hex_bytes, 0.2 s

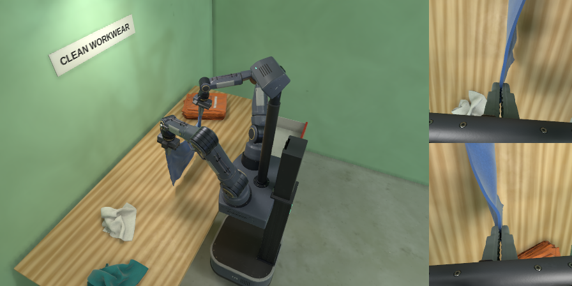R -95 1063 1428, -16 98 7, -90 -17 41, 3. L -259 1062 1075, -16 98 7, 89 17 -41, 3. Base. Camera 2184, 0 68 73, 100 1 0

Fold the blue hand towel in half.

800800800800800800FFF800800800800800800FFF800800800
